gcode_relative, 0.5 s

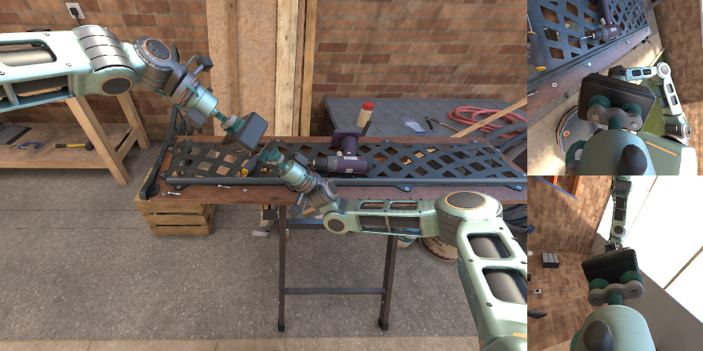R 537 -1 1009, 7 76 64, -65 -45 61, 40. L 555 71 1068, -7 -75 -66, -65 -46 60, 0. Camera 132 17 1338, 71 -2 -70, -1 -100 1

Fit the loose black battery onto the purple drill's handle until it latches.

T1 G91 G1 X-7.1 Y74.0 Z-20.9 A8.7 B14.0 C-1.5 S40.0
T2 G91 G1 X10.8 Y59.6 Z-15.3 A9.6 B13.9 C-1.1 S0.0
